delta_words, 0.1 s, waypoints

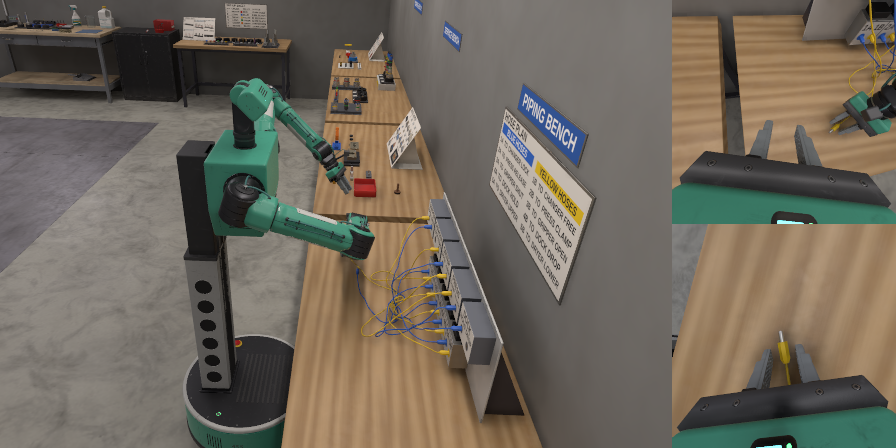R 87 1169 1793, -15 93 34, 92 0 40, 33. L 86 967 2005, 58 79 -21, -34 0 -94, 33. Base. Camera 1184, 2 50 87, 100 -3 0

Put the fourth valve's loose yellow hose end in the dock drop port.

R left 1 down 3 away 1 tipaway 0 close 33 L right 1 tipaway 0 B500501500
